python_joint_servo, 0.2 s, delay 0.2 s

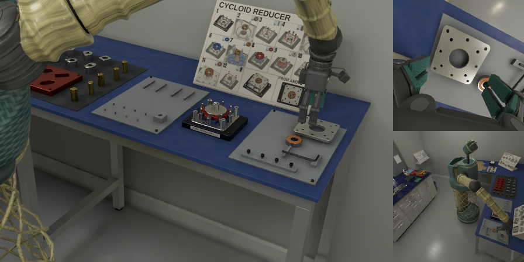R joints 121 30 13 80 -37 -48 76, 848 -446 58, 0 1 -100, -93 -37 0, 112. Torso joints 705. Base. Camera -329 -1062 722, 64 58 -50, 69 -72 5
arm.servo_j([2.120, 0.527, 0.230, 1.388, -0.649, -0.831, 1.323])
arm.gripper.move(0.112)
torso.move(0.705)
base.move(0.000, 0.000, 0.000)

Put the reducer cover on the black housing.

arm.servo_j([2.043, 0.514, 0.219, 1.303, -0.603, -0.815, 1.377])
